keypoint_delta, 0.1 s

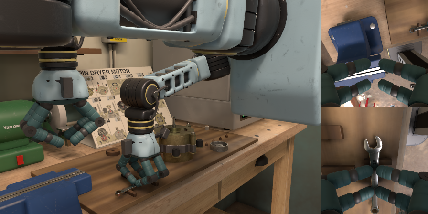R -45 303 628, 0 100 0, 74 0 -67, 3, tips 19 -10 109, 19 10 109, -19 9 108, -19 -9 109. L -165 155 469, 0 100 0, 84 0 54, 10, tips 19 13 109, 19 -13 109, -19 -13 109, -19 13 109. Base. Camera 318, 0 18 98, 100 0 0

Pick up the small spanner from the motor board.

R501488503504499496498499503t500503498i500496498m500496498r500503498 L500500500496500498503500503t500500500i500500500m500501499r500499500 B500500500
